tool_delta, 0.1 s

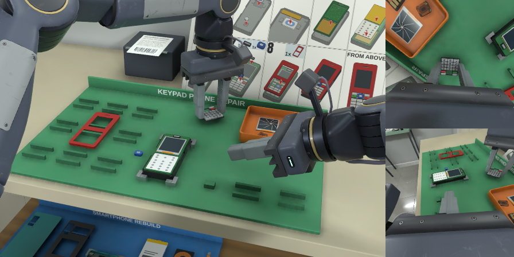R 79 408 596, -80 45 39, 43 0 90, 0. L 44 438 788, 0 100 0, -90 0 -44, 37. Camera 468, 1 52 85, 100 -2 0

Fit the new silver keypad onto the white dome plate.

R500500500500500500501 L504503491500500506495
